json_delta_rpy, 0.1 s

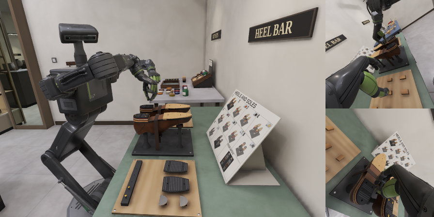R 401 50 1033, 2 -23 -97, 97 23 -4, 0, tips 15 38 124, 24 53 125, 6 53 125, -10 40 64, -22 39 57. L 314 318 1032, 19 -29 -94, -51 79 -34, 67, tips 15 -6 124, 24 -88 126, 7 -87 126, -10 -41 66, -22 -39 59. Base. Camera 771 -802 1285, -31 89 -32, 95 32 -4

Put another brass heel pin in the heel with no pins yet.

{"right": {"position": {"x": -1.4, "y": 5.7, "z": -2.6}}}
